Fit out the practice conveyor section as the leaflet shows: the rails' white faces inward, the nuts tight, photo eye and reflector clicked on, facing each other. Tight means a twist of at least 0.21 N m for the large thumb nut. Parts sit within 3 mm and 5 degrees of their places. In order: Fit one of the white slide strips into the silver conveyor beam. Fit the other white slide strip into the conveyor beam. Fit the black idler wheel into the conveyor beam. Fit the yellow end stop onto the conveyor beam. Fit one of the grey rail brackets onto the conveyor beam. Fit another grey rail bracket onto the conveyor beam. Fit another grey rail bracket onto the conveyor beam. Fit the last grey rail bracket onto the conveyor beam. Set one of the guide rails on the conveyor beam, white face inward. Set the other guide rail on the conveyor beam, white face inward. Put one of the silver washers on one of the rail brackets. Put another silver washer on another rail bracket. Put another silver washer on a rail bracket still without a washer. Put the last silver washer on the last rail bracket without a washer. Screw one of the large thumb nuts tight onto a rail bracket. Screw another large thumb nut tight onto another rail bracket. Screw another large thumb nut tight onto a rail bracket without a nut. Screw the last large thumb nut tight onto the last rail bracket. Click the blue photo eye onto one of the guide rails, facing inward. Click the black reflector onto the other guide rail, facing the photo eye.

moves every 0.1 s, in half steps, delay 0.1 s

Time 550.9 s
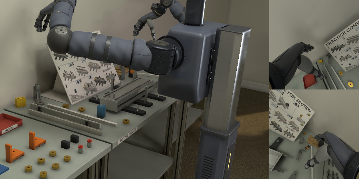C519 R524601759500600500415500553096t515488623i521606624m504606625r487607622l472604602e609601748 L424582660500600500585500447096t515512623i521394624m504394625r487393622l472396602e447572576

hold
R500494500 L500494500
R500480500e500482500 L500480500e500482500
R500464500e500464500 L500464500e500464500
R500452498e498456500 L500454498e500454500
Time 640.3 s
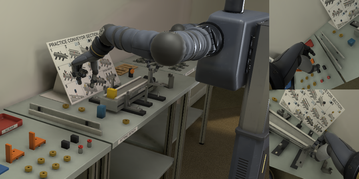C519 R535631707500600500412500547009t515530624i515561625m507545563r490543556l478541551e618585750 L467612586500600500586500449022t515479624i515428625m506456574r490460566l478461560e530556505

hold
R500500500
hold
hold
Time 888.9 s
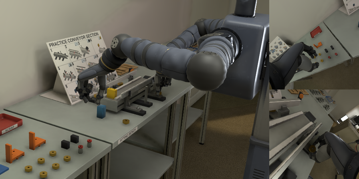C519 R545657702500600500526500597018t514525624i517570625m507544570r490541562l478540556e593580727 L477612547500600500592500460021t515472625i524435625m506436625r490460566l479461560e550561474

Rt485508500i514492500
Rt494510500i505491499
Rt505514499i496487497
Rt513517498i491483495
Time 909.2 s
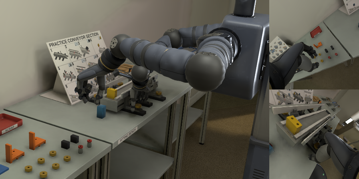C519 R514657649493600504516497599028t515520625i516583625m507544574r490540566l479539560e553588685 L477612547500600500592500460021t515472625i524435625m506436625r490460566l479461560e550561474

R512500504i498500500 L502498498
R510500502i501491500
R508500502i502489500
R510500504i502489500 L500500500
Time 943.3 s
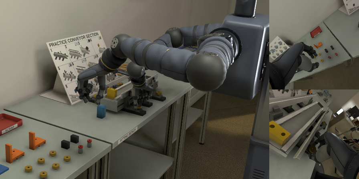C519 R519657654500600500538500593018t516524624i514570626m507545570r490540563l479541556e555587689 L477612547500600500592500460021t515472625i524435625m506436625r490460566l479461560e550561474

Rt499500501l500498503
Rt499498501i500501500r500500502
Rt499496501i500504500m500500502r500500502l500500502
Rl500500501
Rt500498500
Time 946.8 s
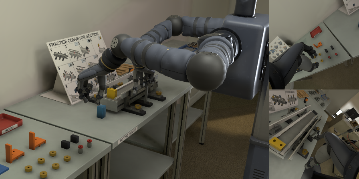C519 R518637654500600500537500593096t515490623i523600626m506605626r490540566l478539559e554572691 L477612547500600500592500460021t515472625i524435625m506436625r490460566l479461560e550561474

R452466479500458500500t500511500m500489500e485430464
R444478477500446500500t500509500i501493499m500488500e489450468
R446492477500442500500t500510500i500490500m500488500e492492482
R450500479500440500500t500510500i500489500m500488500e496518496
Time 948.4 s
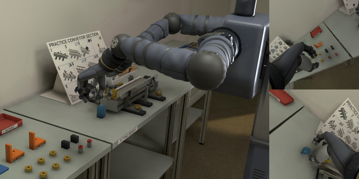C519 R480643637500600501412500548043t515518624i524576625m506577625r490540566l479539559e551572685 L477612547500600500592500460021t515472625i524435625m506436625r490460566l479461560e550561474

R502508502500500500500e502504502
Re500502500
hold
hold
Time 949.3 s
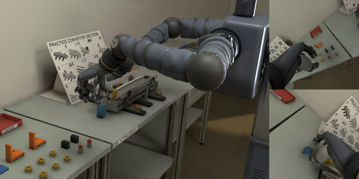C519 R480647637500600500412500547044t515518624i524576625m506577625r490540566l479539559e551575685 L477612547500600500592500460021t515472625i524435625m506436625r490460566l479461560e550561474

hold
R500516502500504502500e502524498
R500534504498506502500e508548502
R502540504498506500500e510556500
R502532504e508546498
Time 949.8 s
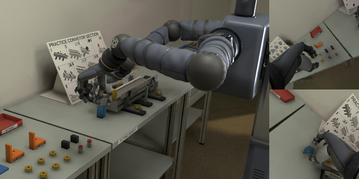C519 R480650637500600500413500549044t515518624i524576625m506577625r490540566l479539559e551580685 L477612547500600500592500460021t515472625i524435625m506436625r490460566l479461560e550561474

R500520500e506528498
R500510500t500505500i500496500m500496500
R502506500m500495500
R502506500t500505500i500496500
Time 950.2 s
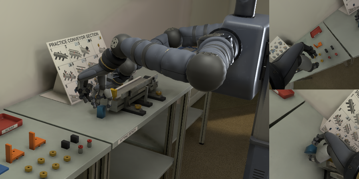C519 R480655637500600499414500551042t515518624i524575625m506576625r490540566l479539559e553586685 L477612547500600500592500460021t515472625i524435625m506436625r490460566l479461560e550561474

Rt500504500i500496500m500495500
Rt500504500i500496500m500495500
R500500500t500504500i500496500
Rt500505500i500496500m500495500
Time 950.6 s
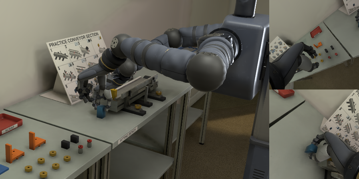C519 R480656637500600500414500551030t515524625i524570625m506569625r490540566l479539559e553587685 L477612547500600500592500460021t515472625i524435625m506436625r490460566l479461560e550561474

Rt500505500i500496500m500495500
Rt500499500i500496500m500501500
Rt500505499i500499500m500498499
Rt501513497i499497499m500495498r500500498l500501498
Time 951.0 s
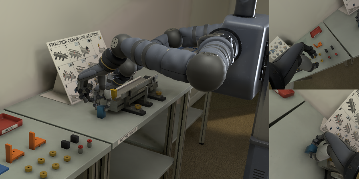C519 R480656637500600500414500550025t515526625i524566625m506567626r490540566l479539559e553587684 L477612547500600500592500460021t515472625i524435625m506436625r490460566l479461560e550561474

Rt502521494i499494498m499491497r500500497l501500497
Rt502521493i499491497m499490496l501501497
R500498500i499490497m499489496r500500497l501501497
R500486500t501519494r500500497
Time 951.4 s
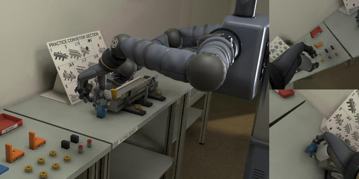C519 R480656637500600500414500550023t516529624i523567625m506567625r490540564l479539557e553587684 L477612547500600500592500460021t515472625i524435625m506436625r490460566l479461560e550561474

R500468502500502500500r500500497l500500498
R502444506500504500500r500500497l500500498
R502422512500506500500
R503408526500514500500r500501497l500501498e502448522
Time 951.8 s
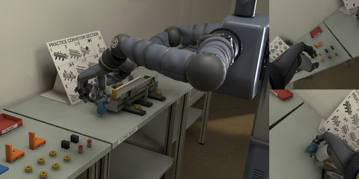C519 R480649637500600499414500552023t516529624i524566625m506567625r490540560l479540554e553584686 L477612547500600500592500460021t515472625i524435625m506436625r490460566l479461560e550562474

R505404540500522500500e503444524
R507414558500534500500e506454522
R508428570500544498500r499501498l500501499e508462520
R510446578500554498500
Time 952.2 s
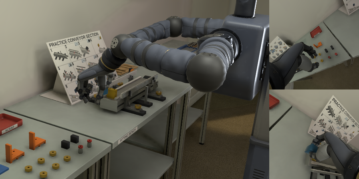C519 R481630646499600499424499565023t516529624i524566625m506566625r490541558l479541552e554573691 L477612547500600500592500460021t515472625i524435625m506436625r490460566l479461560e550562474

R510460580502560498500
R508472578502562498500t500519494r500502499
R508482578500562500500
R510488576500562500500e498482500
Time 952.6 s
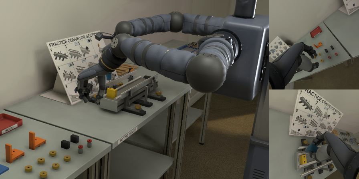C519 R483621661499600500453500588023t516529624i523566625m506566625r490542556l478542551e555569693 L477612547500600500592500460021t515472625i524435625m506436625r490460566l479461560e550562474

R510488578502562498500e498462496 Le500494500
R510488580502562498500e498462494
R510492580500560500500e496470494
R510500586500558500500e500486498
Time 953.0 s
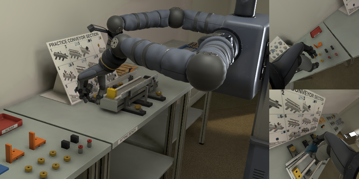C519 R485618680500600500504500600023t515529624i523566625m506567625r490543556l478542551e554564693 L477612547500600500592500460021t515472625i524435625m506436625r490460566l479461560e550561474

R510510588500554500500
R510530574500542500500
R509544554502526500500
R503546530502512500500
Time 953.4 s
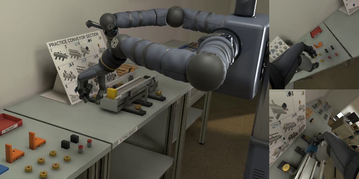C519 R487620697500600499542501591023t515529624i523566625m506567625r490543556l478542551e554564693 L477612547500600500592500460021t515472625i524435625m506436625r490460566l479461560e550561474

R502538510
R500522500
R500506500500500500500
hold
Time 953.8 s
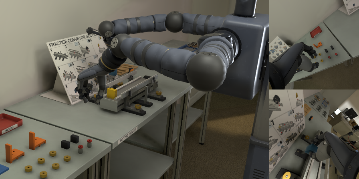C519 R488628701500600500547500588023t515529624i523566625m506567625r490543556l478542551e554569693 L477612547500600500592500460021t515472625i524435625m506436625r490460566l479461560e550561474

hold
hold
R500504498
R500510500
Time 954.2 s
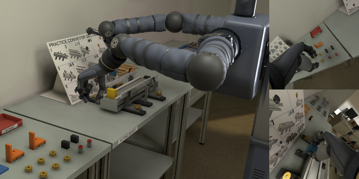C519 R488628702500600500547500588023t515529624i523566625m506567625r490543556l478542551e554569692 L477612547500600500592500460021t515472625i524435625m506436625r490460566l479461560e550561474

R502512500
R502510500
R500510500
R500508500
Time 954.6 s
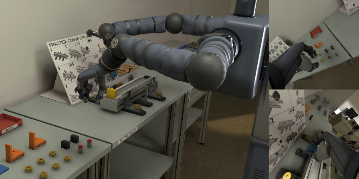C519 R488631701500600500547500588023t515529624i523566625m506567625r490543556l478542551e554571692 L477612547500600500592500460021t515472625i524435625m506436625r490460566l479461560e550561474

R500506500
R500506500
R500508500
R500510500
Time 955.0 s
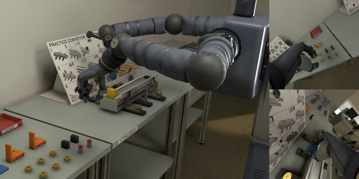C519 R488632701500600500547500588023t515529624i523566625m506567625r490543556l478542551e554572692 L477612547500600500592500460021t515472625i524435625m506436625r490460566l479461560e550561474

R500512500
R500510500
hold
hold
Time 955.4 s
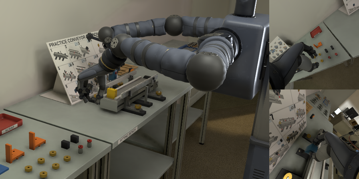C519 R488635701500600500547500588023t515529624i523566625m506567625r490543556l478542551e554573692 L477612547500600500592500460021t515472625i524435625m506436625r490460566l479461560e550561474

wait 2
R500508498
R500516498t501527490i498485495m500485494
R502520500t502529489i498484495
R500518500m500484494
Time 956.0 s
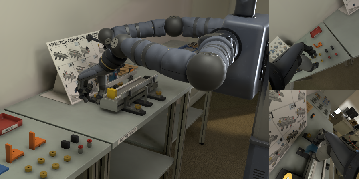C519 R488637701500600500547500588022t515529624i523566625m506567625r490543556l478542551e554574691 L477612547500600500592500460021t515472625i524435625m506436625r490460566l479461560e550561474

R500516500
R500514498
R500520500 L500500500
R498524500
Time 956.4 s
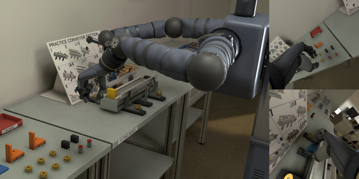C519 R488638701500600501547500588022t515529624i523566625m507566625r490543556l478542551e554576691 L477612546500600500592500460021t515472625i524435625m506436625r490460566l479461560e550561474

R500526500
R500526500t504530488i498486496m499485494
hold
hold
R500520500
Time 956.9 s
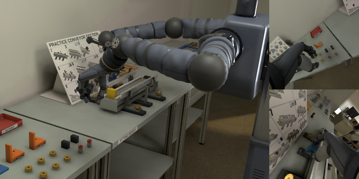C519 R488639701499600501547500588022t515529624i523566625m507566625r490543556l478542551e554576690 L478612546500600500592500460021t515472625i524435625m506436625r490460566l479461560e550561474

R500512500
R500508500e502492502
R500502500e502490502 L496500504
R500500500
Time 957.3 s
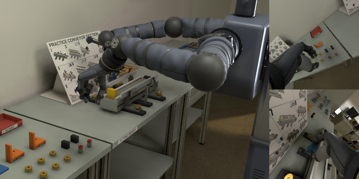C519 R488639701500600500547500588022t515529624i523566625m507566625r490543556l478542551e554575691 L477612547500600500592500460021t515472625i524435625m506436625r490460566l479461560e550561474

R500498500
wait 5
Rt501516495i499493498m499492497
Rt501500500i500499500m500499500
Rt500499500i500502500m500501500
Rt500498500i500503500m500503500
Rt500497500i500504500m500504500
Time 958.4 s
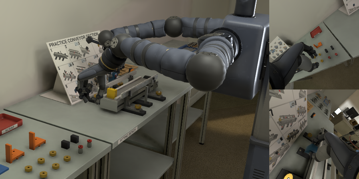C519 R488638701500600500547500588025t515527624i523567625m507567625r490543556l478542551e554574691 L477612547500600500592500460021t515472625i524435625m506436625r490460566l479461560e550561474

Rt500491500i500507500m500508500r500499502l500499501
Rt500492500i500505500m500505500r500498505l500500503
Rt500495500r500499504l500499504
Rr500498506
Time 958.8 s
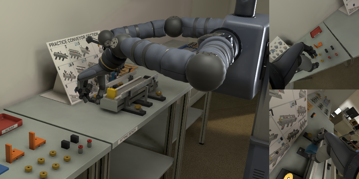C519 R488638701500600500547500588039t515520624i523574625m507575625r490542558l478541552e554574691 L477612547500600500592500460021t515472625i524435625m506436625r490460566l479461560e550561474

Rr500499505l501497504
Rl501498503
Rr500500502l501499503
Rr500500502
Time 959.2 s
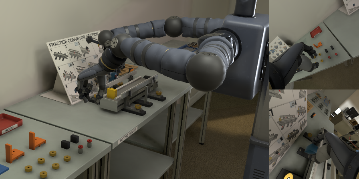C519 R488638701500600500547500588041t515519624i523574625m507575625r490540564l479539557e554574691 L477612547500600500592500460021t515472625i524435625m506436625r490460566l479461560e550561474

Rl500500502
R500488502l500500501
R502466502
R506452516500496500500t500501500i500499500m500499500
R513450542500488500500
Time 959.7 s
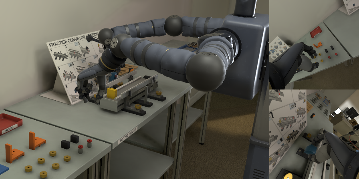C519 R488635702500600500547500588041t515519624i523574625m507575625r490540566l479539560e554573692 L477612547500600500592500460021t515472625i524435625m506436625r490460566l479461560e550561474

R520464570500480500500
R526486593500472500500
R530504605500464500500e562488577
R530514605500458500500e568486572
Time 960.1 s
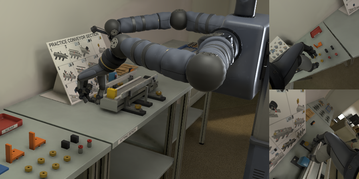C519 R491628715500600500534500594039t515519624i523573625m507574625r490540566l479539560e562568704 L477612547500600500592500460021t515472625i524435625m506436625r490460566l479461560e550561474

R528516601500456502500
R526516597500454502500 L502500498
R528516599500452500500
R528518599500452500500
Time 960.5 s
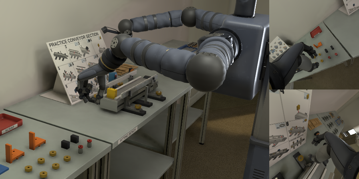C519 R497631737499600500501500600039t515520624i523573625m507574625r490540566l479539560e577566718 L477612547500600500592500460021t515472625i524435625m506436625r490460566l479461560e550562474

R530518601500454502500e567502541
R530518603500456502500
R528518601500458502500
R528524601500462500500
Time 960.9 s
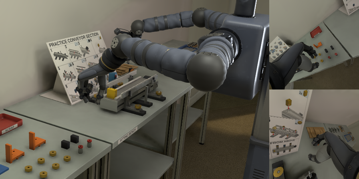C519 R504635759500600500467500594039t515520624i523573625m507574625r490540566l479539560e591568727 L477612547500600500592500460021t515472625i524435625m506436625r490460566l479461560e550561474

R526530595502468502500
R522534581502476502500
R515536558500484502500
R505536532
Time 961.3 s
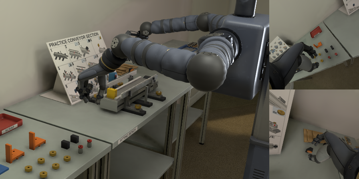C519 R510641779500600500445500583039t515520624i523573625m507574625r490540566l479539560e596574729 L477612547500600500592500460021t515472625i524435625m506436625r490460566l479461560e550561474

R502528512500498500500 L498500500
R500512504
hold
hold
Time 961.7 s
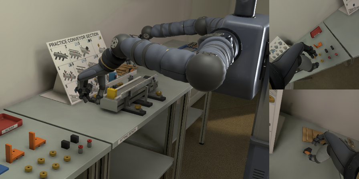C519 R510646784500600500442500581039t515520624i523573625m507574625r490540566l479539560e594578727 L477612547500600500592500460021t515472625i524435625m506436625r490460566l479461560e550562474

hold
R502516498
R504532498
R502534500500502500500
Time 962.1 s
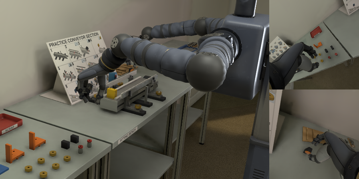C519 R511649784500600500442500581039t515520624i523573625m507574625r490540566l479539560e594578727 L477612547500600500592500460021t515472625i524435625m506436625r490460566l479461560e550562474

R502526500e490506496
R502516500
R500506500t500504500i500496500m500496500
R500506498t500505500m500495500
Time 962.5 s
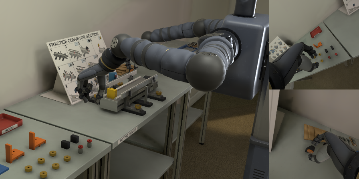C519 R511653784500600500442500582039t515520624i523573625m507574625r490540566l479539560e592580726 L477612547500600500592500460021t515472625i524435625m506436625r490460566l479461560e550561474

R500506500i500495500m500495500
Rt500504500i500495500m500495500
Rt500504500i500495500m500495500
R500500500t500504500i500495500m500495500
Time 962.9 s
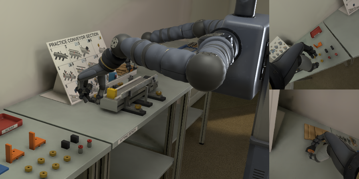C519 R511654784500600500442500582027t515525624i523567625m507567625r490540566l479539560e592581726 L477612547500600500592500460021t515472625i524435625m506436625r490460566l479461560e550561474

Rt500504500i500495500m500495500
Rt500505500i500495500m500495500
Rt500501500i500499500m500499500
Rt500507498i500498499m499498498r500500499l500500499
Rt501513496i499496498m499495497r500500497l501500497
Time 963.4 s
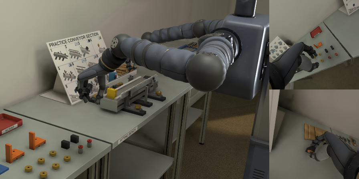C519 R511654784500600500442500582020t515527625i524563626m507563626r490540566l479539560e592581726 L477612547500600500592500460021t515472625i524435625m506436625r490460566l479461560e550561474

Rt501515496i499494498m499494497
Ri499493498r500500497l501501497
R500496500i499492498m500493498r500500497l501500497
R500484500l500500498
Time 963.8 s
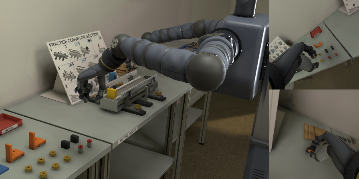C519 R511655784500600500442500582018t515530624i523563625m506563625r490540563l479539556e592581726 L477612547500600500592500460021t515472625i524435625m506436625r490460566l479461560e550561474

R500466498500498500500r500500497l500500498
R502442488500492500500
R507424472500482500500t501514496r500501497l500501498
R509420452500466500500
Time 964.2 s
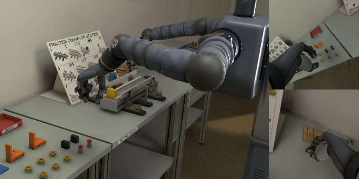C519 R511648783500600500440500580018t515529624i523563625m506563625r490540560l479539554e595577728 L477612547500600500592500460021t515472625i524435625m506436625r490460566l479461560e550561474

R511428432500450500500
R514446424500440500500r500501498l500501499e562472519
R514460426498436500500
R512472430498434498500
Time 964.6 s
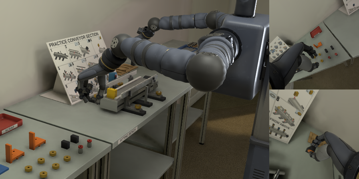C519 R513632770499600501417499556018t515529624i523563625m506563625r490541558l479540552e609569733 L477612547500600500592500460021t515472625i524435625m506436625r490460566l479461560e550562474

R509480434498434500500r499501499l500501499
R509486436498434500500
R511488440498434500500
R509488442498432500500
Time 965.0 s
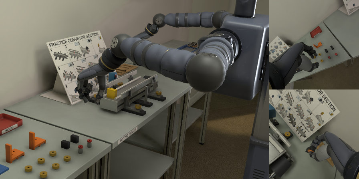C519 R516627755500600501401500511018t515529624i523563625m506563625r490542556l478542551e616570734 L477612547500600500592500460021t515472625i524435625m506436625r490460566l479461560e550562474

R509490442498432500500e492508498
R507490442500434500500e484502498
R507492444500434500500e478506496
R509492446498434498500e468504495
